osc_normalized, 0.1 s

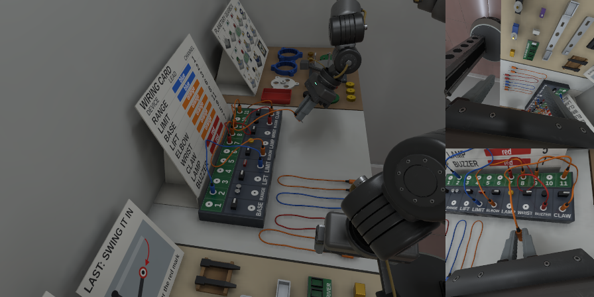R 499 -177 113, 55 18 -81, 32 -95 0, 12. L 379 393 244, 0 -42 -91, 100 0 0, 100. Base. Camera 469 762 739, 23 -75 -63, -97 -23 -8

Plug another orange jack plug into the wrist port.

[0.027, 0.016, 0.010, 0.044, -0.101, 0.042, 0.99, 0.000, 0.000, 0.000, 0.000, 0.000, 0.000, -0.82, 0.000, 0.000, 0.000]
